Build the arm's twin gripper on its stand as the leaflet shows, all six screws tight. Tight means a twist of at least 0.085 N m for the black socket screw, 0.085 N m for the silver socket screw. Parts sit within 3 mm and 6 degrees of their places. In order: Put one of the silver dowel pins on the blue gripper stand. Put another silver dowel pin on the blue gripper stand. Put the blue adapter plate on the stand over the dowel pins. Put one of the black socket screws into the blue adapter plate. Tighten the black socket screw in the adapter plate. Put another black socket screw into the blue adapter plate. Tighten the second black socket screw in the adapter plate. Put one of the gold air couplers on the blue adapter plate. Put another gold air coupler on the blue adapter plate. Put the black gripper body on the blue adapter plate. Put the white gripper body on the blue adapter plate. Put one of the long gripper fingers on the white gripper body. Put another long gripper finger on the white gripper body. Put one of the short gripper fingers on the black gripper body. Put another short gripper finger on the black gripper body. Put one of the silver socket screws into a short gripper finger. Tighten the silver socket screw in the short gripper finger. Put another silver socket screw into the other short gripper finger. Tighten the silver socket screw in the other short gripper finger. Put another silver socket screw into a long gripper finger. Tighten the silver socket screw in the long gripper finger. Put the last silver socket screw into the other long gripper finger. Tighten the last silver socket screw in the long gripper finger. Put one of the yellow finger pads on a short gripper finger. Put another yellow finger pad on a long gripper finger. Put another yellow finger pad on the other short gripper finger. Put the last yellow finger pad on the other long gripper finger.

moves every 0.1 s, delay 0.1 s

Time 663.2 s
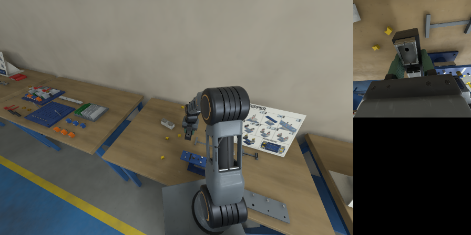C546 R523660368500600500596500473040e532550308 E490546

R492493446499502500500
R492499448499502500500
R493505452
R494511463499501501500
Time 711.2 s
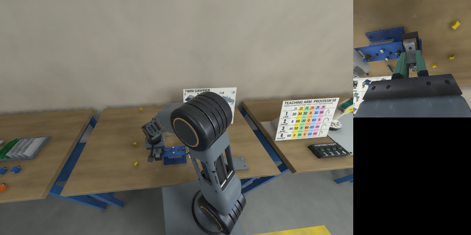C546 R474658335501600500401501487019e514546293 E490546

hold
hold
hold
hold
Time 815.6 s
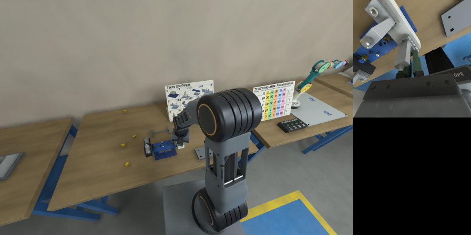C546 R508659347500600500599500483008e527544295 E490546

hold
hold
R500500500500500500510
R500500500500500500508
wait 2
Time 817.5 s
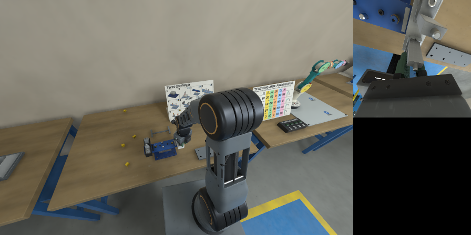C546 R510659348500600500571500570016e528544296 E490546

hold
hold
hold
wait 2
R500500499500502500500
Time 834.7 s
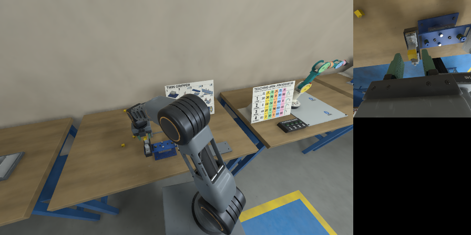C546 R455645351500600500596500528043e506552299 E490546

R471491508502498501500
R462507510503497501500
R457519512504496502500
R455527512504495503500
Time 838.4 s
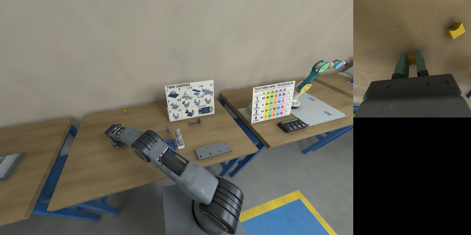C546 R406687364491598518590500544019e474601311 E490546

R540460502500502500500
R546462501499502500500
R548465502499502499500
R549466502500503499500
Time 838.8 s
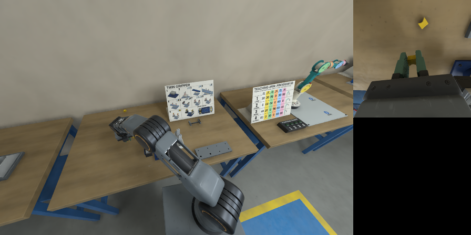C546 R421670364491598519591501541019e483579310 E490546

R550468502500503499500
R551469501499503499500
R552471502499503499500
R552472502500503499500
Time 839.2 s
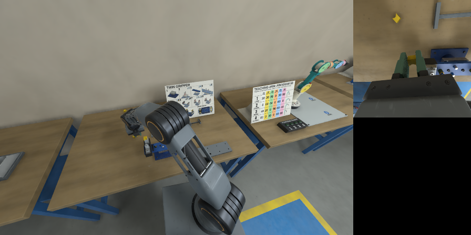C546 R441657365492598519593500538019e497562306 E490546

R552473502500503499500
R553474502500503500500
R554476502499503500500
R555478503499503499500
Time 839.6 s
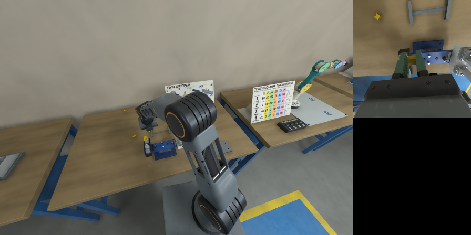C546 R463645366492598519594501534019e511550301 E490546

R555480503500502499500
R556482502500502499500
R555487502500502499500
R551496502500502499500
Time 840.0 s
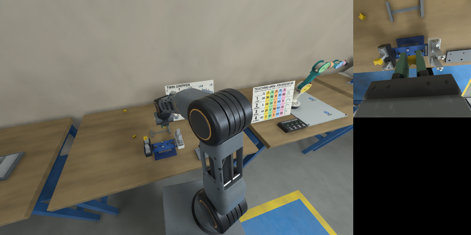C546 R486637367493598519595501531019e524544293 E490546

R540506502
R525515501500501500500
R511515501
R503509501
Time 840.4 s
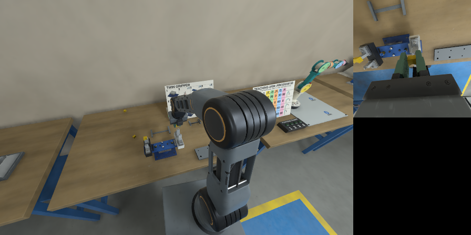C546 R502638367494598520596500529019e529542291 E490546

hold
R500500500
hold
R501501499500501500500
R501504498
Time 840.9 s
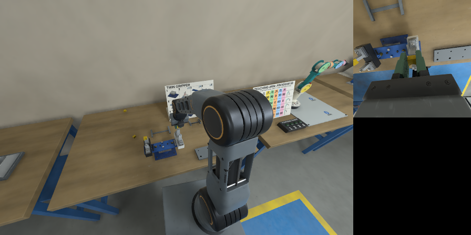C546 R503640367494598520596500529019e529543292 E490546

R501506498500501500500
R501507498
R501507499
R500509500
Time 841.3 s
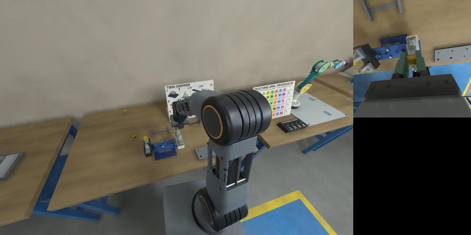C546 R504643366494598520596500527019e529543292 E490546

R500510500
hold
hold
R500506502
R499503503
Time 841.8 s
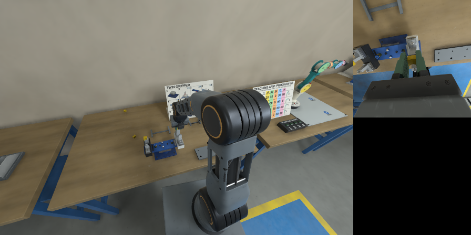C546 R504643367494598520596500527019e529543293 E490546

R500502502
R501502501
R501502500
R500502499
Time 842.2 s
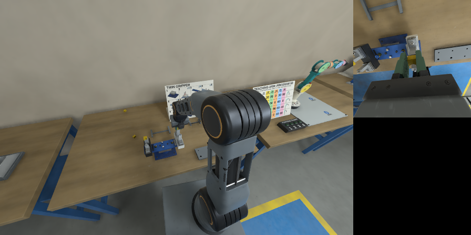C546 R504643367494598519596500527019e529543293 E490546

R499502499
R498503500
R499504501
R500506501
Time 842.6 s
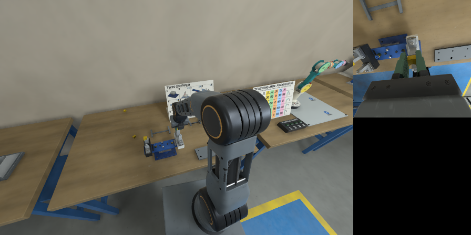C546 R504644366494598520596500527019e529543293 E490546

R501505501500501500500
hold
hold
R500506501
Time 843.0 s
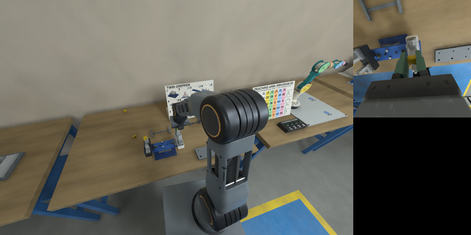C546 R504645366494598520596500527019e529543294 E490546

R500508501
R500509501
hold
hold
R500508501500500500524
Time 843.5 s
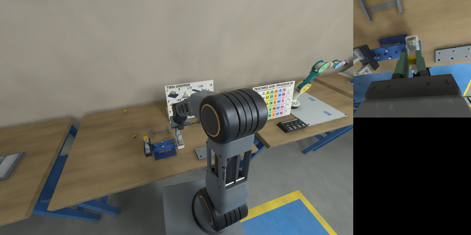C546 R504645367494598520596500527019e528543294 E490546

hold
hold
hold
hold
hold
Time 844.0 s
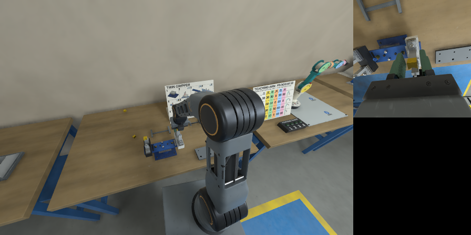C546 R504647366494598519596500527039e528544295 E490546

hold
hold
R500493500
R500482500
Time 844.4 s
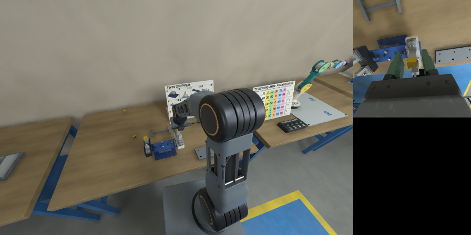C546 R504647366494598520596500527043e528544295 E490546

R497474501500499500500
R491474502500498500500
R478480504500496500500
R462489508499494499500
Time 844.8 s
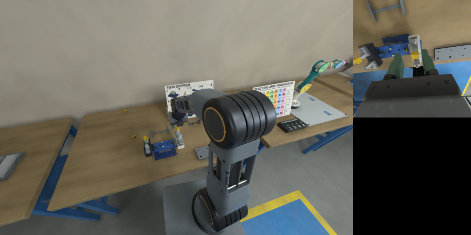C546 R501637367494598520596500529043e529542290 E490546

R450499510499492499500
R444506511499490500500
R444510510500488500500
R444514511500487501500
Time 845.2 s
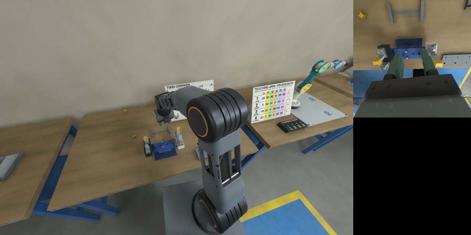C546 R480637371493598518591499541043e522545296 E490546

R444517511500487501500
R445519511499487501500
R446522510500486500500
R447524510500485501500
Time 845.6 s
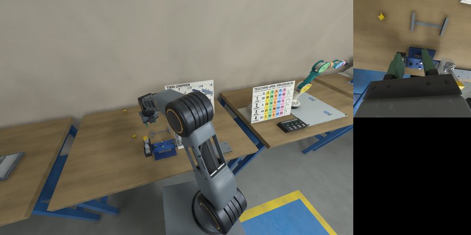C546 R457644376490598515582500557043e510554306 E490546

R448527510500485501500
R450528510501486501500
R452532510501487501500
R453536510501488501500
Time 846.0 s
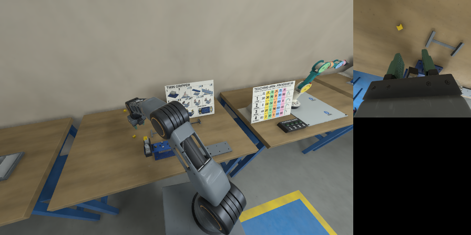C546 R436655379487598513569500573043e496569315 E490546

R458541509500489501500
R464545507501490502500
R474544505501492502500
R485540504501494501500
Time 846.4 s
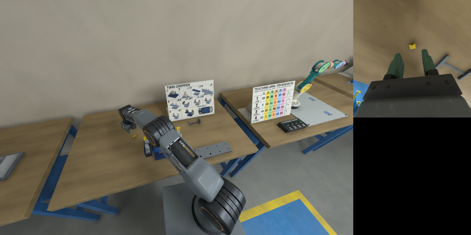C546 R419672382484598511557500582043e485591320 E490546

R494527502
R498513501
hold
hold
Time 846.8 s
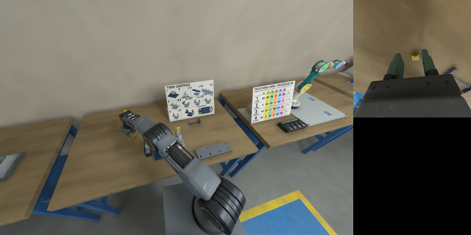C546 R416681383483598511554500584043e482604322 E490546

hold
R506509500500502500500
R509519499500504500500
R508523499
R503520500
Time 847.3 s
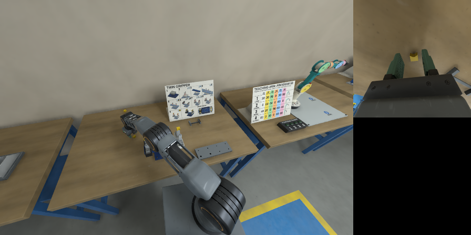C546 R418685383483598511556500583043e482604322 E490546

R501513500
hold
hold
hold
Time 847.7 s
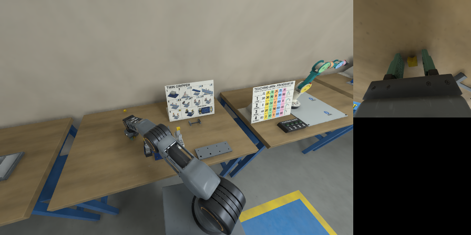C546 R419691383483598511557500582043e482607323 E490546

R500500500500500500460
R500500500500500500460
R500499500500500500460
R500499500500500500460
hold
